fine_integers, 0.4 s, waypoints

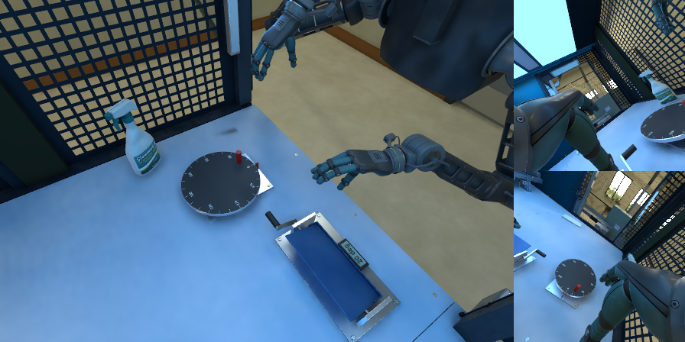R 455 -196 1172, 0 0 -100, 100 0 0, 96, tips 15 -12 123, 21 106 124, 4 106 125, -13 107 122. L 521 129 1059, 66 -25 -71, -66 24 -71, 96, tips 15 12 123, 21 -106 124, 4 -106 125, -13 -107 122. Base. Camera 905 388 1610, -35 -53 -77, -84 55 0
45493,-19631,117180,22208,22197,-22,9600,1492,-1202,12307,2111,10563,12425,393,10631,12533,-1256,10666,12163,52100,12871,105888,-14689,20924,-8743,9600,1505,1203,12307,2111,-10570,12422,399,-10624,12529,-1255,-10687,12156,0,0,0

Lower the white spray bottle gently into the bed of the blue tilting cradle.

45486,-19364,117134,22215,22213,0,9600,1492,-1200,12307,2113,10562,12425,393,10631,12533,-1256,10666,12164,52083,13155,105922,-14682,20929,-8716,9600,1504,1198,12309,2111,-10566,12424,398,-10620,12530,-1256,-10690,12154,9,6054,1565
